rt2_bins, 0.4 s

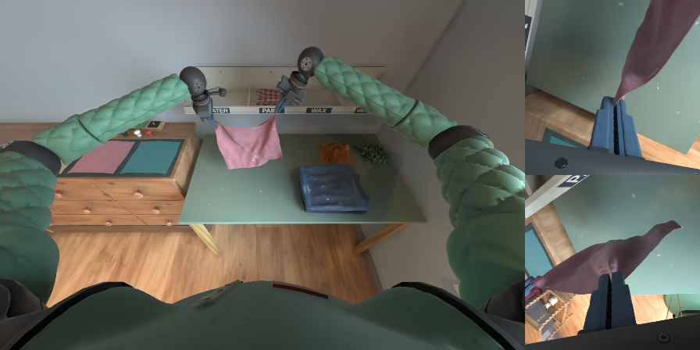R 821 -65 1198, 7 46 -89, -14 -88 -46, 2. L 812 224 1135, 22 -8 -97, -97 -14 -20, 2. Base. Head 0 52. Camera 142 1 1621, 61 0 -79, 0 -100 0

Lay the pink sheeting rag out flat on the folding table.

0 131 126 93 140 116 148 252 138 137 128 149 146 114 255 128 128 128 128 128
